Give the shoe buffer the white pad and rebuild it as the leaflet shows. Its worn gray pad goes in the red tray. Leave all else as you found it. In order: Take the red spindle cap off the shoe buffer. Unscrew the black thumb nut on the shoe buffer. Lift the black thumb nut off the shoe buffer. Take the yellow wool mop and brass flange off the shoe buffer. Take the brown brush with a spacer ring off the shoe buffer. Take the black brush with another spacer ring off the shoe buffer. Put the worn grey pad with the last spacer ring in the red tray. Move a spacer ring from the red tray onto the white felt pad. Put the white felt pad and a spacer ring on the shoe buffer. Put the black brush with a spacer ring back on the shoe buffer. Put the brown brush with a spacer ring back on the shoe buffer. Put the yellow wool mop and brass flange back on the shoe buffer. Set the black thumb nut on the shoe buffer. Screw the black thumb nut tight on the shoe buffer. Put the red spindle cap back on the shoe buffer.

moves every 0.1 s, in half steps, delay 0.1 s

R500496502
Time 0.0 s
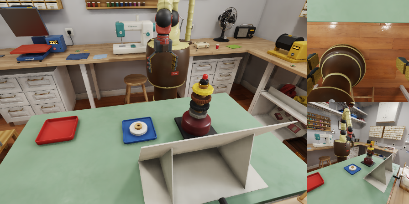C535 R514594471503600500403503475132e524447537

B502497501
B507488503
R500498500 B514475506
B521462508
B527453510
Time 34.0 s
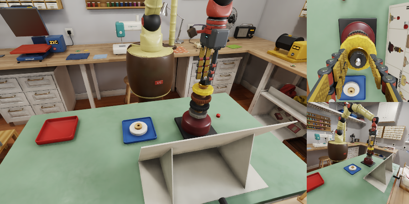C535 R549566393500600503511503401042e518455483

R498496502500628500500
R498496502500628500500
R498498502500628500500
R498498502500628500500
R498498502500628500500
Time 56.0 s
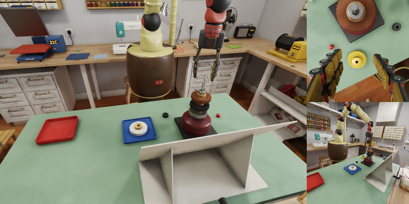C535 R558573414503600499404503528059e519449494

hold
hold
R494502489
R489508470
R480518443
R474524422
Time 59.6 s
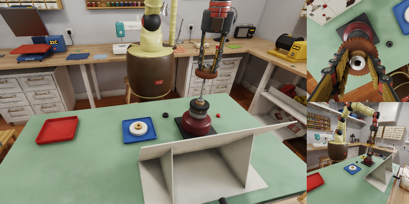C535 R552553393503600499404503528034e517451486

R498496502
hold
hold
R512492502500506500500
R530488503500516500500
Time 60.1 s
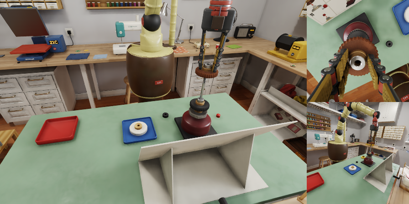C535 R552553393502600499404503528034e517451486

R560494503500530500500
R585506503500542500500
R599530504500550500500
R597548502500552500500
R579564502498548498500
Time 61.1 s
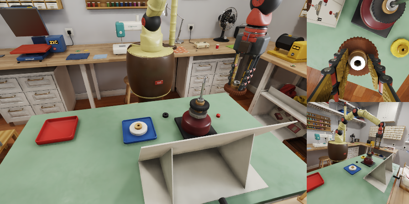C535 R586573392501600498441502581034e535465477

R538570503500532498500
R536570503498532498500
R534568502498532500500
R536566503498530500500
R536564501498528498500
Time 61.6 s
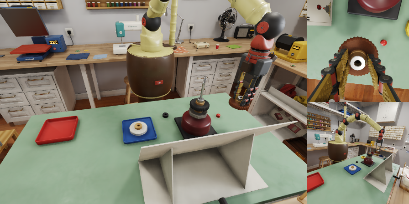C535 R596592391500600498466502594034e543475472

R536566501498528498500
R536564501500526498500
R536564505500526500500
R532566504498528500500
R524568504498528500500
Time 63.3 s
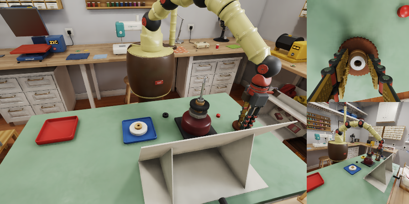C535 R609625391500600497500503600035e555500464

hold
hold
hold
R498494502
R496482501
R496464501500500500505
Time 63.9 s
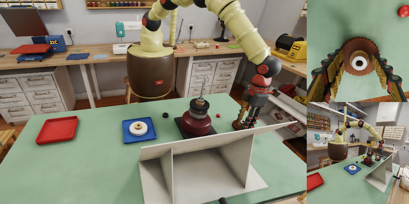C535 R609625391499600497500503600055e555500464

R496440499
R494424501
R480422500
R461426501500502500500
R435424498
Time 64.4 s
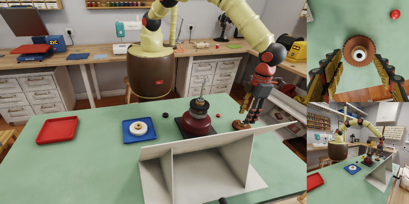C535 R607612391500600497500503600060e552491467

R417418499
R405416499
R402420502502502500500
R404426501
R411434500
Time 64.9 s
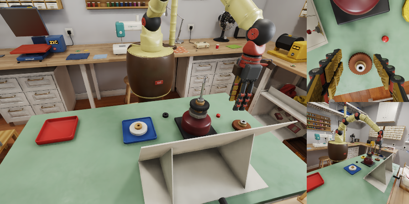C535 R588593391500600497501503600060e539474472

R431450499
R453466501
R477482504502502502500
hold
R498496502
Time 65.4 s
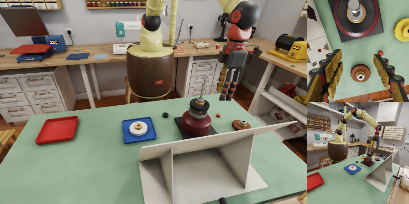C535 R573582391500600497502503600060e530465476

hold
Re504500489
hold
hold
hold
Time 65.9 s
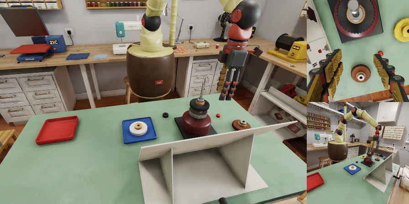C535 R573582390499600498503502600060e530465476

R485500503
R467506504
R438514503
R416520503
R412526504
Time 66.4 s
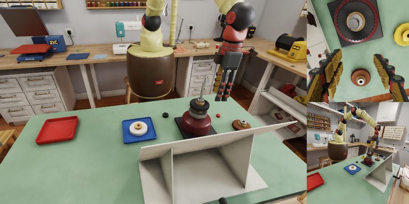C535 R567584391499600498503502600060e528464476

R424526502
R453524501
R478524500
R492514501
hold
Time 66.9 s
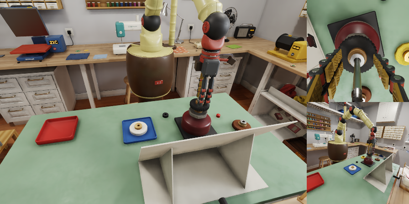C535 R552591391500600498503502600060e521464474

hold
R498494502498500500466
R498496502
hold
hold
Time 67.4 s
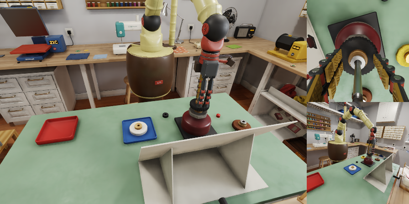C535 R552592391500600497503503600059e521464474

hold
hold
hold
hold
hold
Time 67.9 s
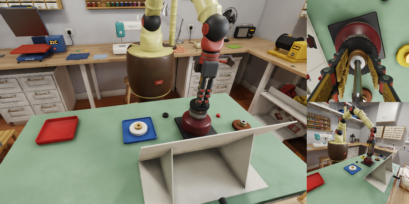C535 R552592391499600497503503600035e521464474

hold
hold
R497488504
R495476503
R496454501
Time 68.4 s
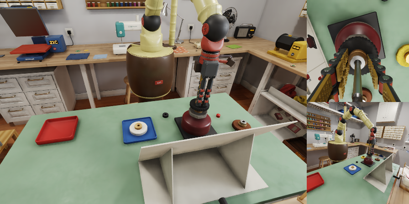C535 R552591391499600497503503600035e521464474

R496436501
R495418503
R497410504
R497408504
R495406503
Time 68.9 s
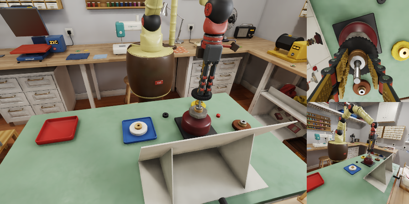C535 R552576391500600497503503600035e519457480

R495408503
R497412504
R497432504
R497454504
R498478502
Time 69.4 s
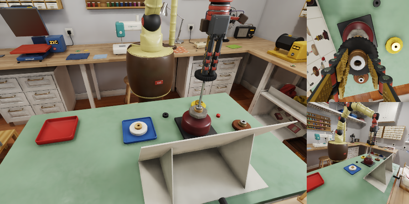C535 R552555391500600497503503600035e517451487

hold
R498498500
hold
hold
hold
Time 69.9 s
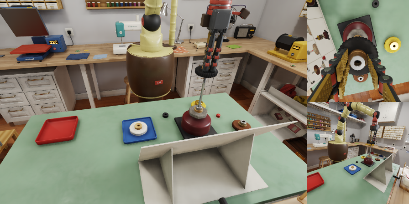C535 R552553391499600497503503600034e517450487

hold
hold
hold
R508494512500496500500
R524492525500492500500
R549494546500486500500
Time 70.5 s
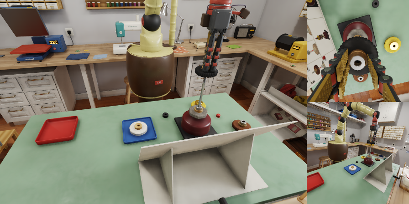C535 R552553392500600497502503600034e517450487

R568500563500480500500
R580516572500474500500
R585530571500472498500
R575550565502474498500
R565562555502476498500
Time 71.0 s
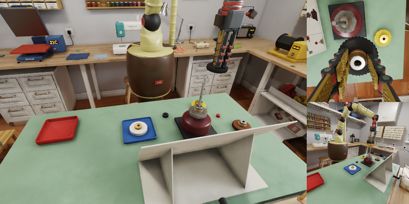C535 R569555406499600497484503599034e523448494

R552570546500478498500
R545570543500480498500
R537568539500482498500
R532566536500484498500
R532568538500484498500
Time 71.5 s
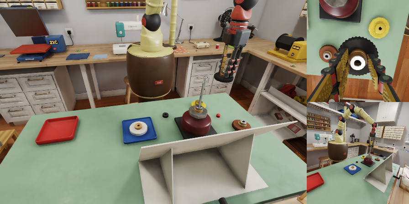C535 R584573418500600497466502594034e531452494

R536570539500482500500
R540572538498482500500
R541572534498482498500
R537572533500484498500
R535570533500484498500
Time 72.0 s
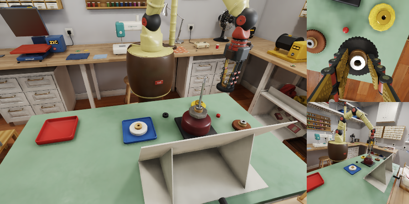C535 R594592428500600497452502588034e540459492

R533570532500486500500
R533572532500486498500
R531572528498484498500
R526570523498484498500
R516566515
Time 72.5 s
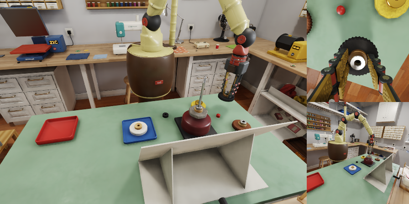C535 R603611435501600498440502580034e550469490

R505560507500496498500
R498544502
R496526499
R496510501
hold
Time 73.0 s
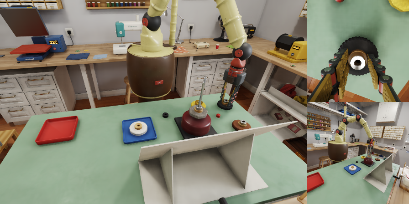C535 R605625437501600498437503578035e555477486

hold
R498502502500500500520
hold
hold
hold
hold
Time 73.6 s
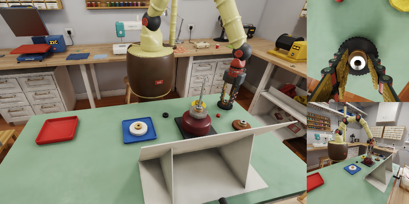C535 R605625437501600498437503578035e555478486

hold
hold
hold
R495490503
R495476503
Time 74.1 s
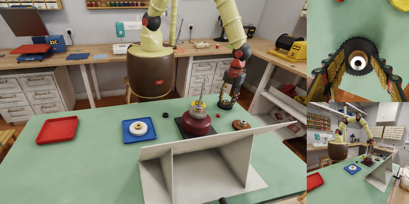C535 R606625437502600498437503578054e555478486

R498452500498500502540
R498426498495500505540
R484418487490500512540
R458428466487500518540
R433446445484502521540
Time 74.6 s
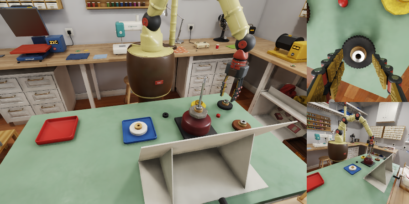C535 R605613436498600494437503577056e552470491

R415456431484502519540
R408460426487500518536
R406458426487500518500
R408460426485500517500
R414464427484502519500
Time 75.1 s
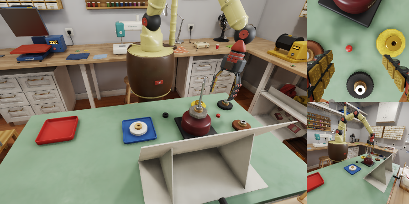C535 R586603420483597482437503577096e545465489

R426472438487502518500
R447480456489500514500
R468486476
R483492493
Re510504488
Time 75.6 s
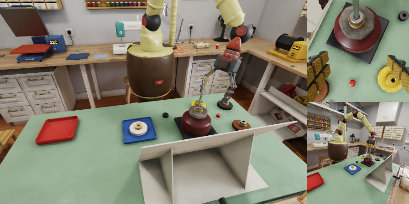C535 R571597407472592474437503577106e540464487

hold
hold
R487500492
R475506481
R452516463
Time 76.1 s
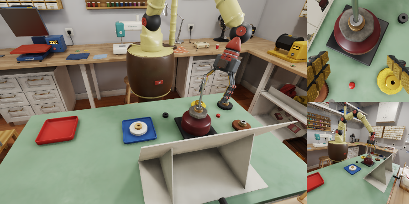C535 R569597406471592473437503577106e540464486

R436526450
R430532448
R439530458
R462524475498500502500
R482520489
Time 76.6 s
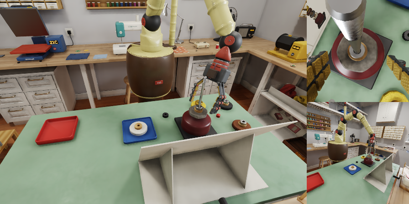C535 R556604395472592474437503578106e535469478

R496510497
hold
hold
R496498501500500500467
hold
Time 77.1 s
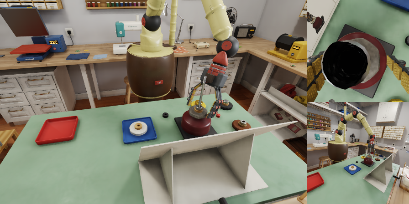C535 R554607393471592473437503577106e535471476

R498498502
hold
hold
hold
hold
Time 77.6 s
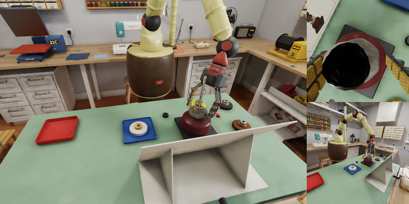C535 R554607393471592473437503578100e535471476

hold
hold
hold
hold
hold
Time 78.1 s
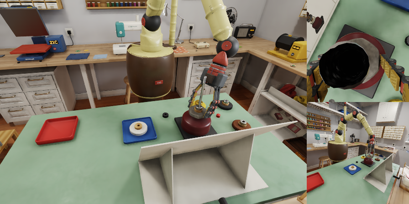C535 R554607393471592473437503578082e535471476

R498494502
R498486502
R496474501
R496454499
R498434500
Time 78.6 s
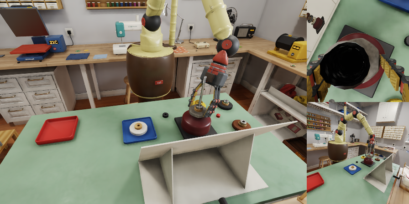C535 R554605393471592473437503577082e535470477

R498416500
R498406500
R496404499
R496404499
R496406501500500500500
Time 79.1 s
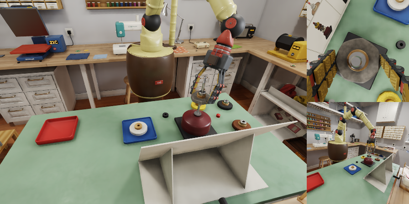C535 R554586393471592473437503577082e531460484

R496406501
R496406501
R496412501
R496430501
R498454502
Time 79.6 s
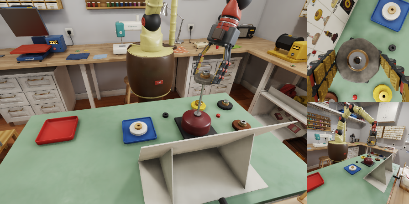C535 R554563393471592473437503577082e526451492

R498476500
hold
hold
hold
hold
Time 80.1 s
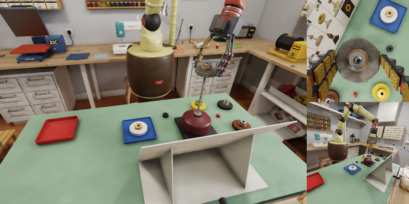C535 R554558393471592473437503577082e525450493

R483490503500502500500
R465488502500506500500
R433484500500512500500
R406484501500516500500
R386490499500520500500
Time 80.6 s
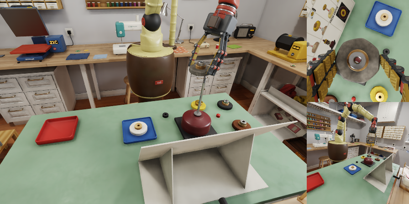C535 R545556393469592474441503581082e522449494

R380498498500522500500
R379510496500522500500
R379520494500522502500
R381532494500520502500
R383540497500520502500
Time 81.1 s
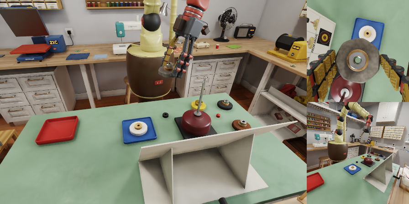C535 R515558391466592481457503590082e512447494

R382544499500520502500
R384544499500520502500
R388546500500520500500
R392546500498520500500
R392546500498520502500
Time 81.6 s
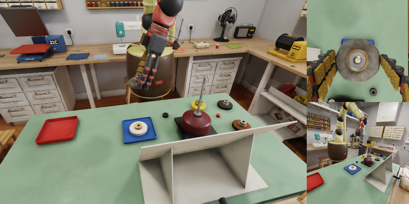C535 R487570390463592487474503596082e502451487

R392544498500520502500
R391546498500520502500
R389546496500520502500
R389548498500520502500
R391544496498520502500
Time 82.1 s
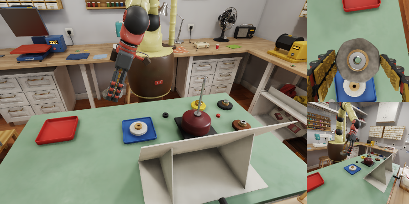C535 R459583388461592495491502600082e491458478

R392546498498520502500
R392546498498518502500
R392548500500518502500
R392548500500520502500
R394548499500520502500
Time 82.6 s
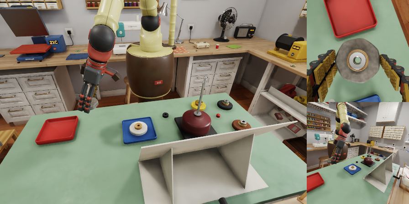C535 R431595387461592501509502600082e477468469

R395548497498520502500
R395548497498520502500
R395548497498520502500
R401550496500518502500
R411552496499516504500
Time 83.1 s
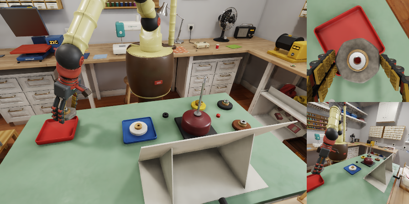C535 R404609386462592508527502596082e462484461

R442548497497510504500
R474536499
R496514501
R502502502
R502494500500500500500
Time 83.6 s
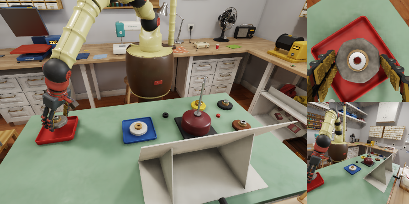C535 R393618385462592510532503595082e454495457

hold
hold
hold
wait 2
R504494503
R506494503
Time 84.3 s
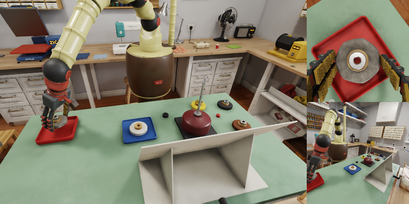C535 R393618385462592510533503595082e454496457

hold
hold
hold
R490504500
R482514497
R484532499
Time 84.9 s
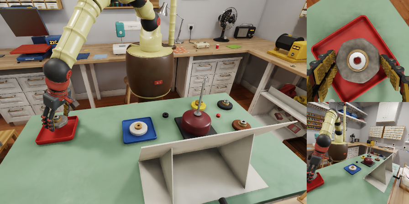C535 R393618385462592510533503595082e454496457

R492542501
R499538504
R501524504
hold
R502500502
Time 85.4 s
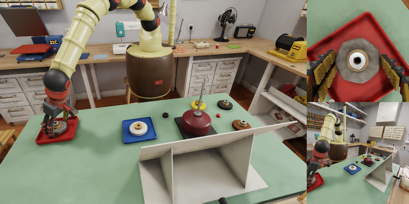C535 R390628385462592511533503595082e452503455

hold
hold
Re498502491
hold
hold
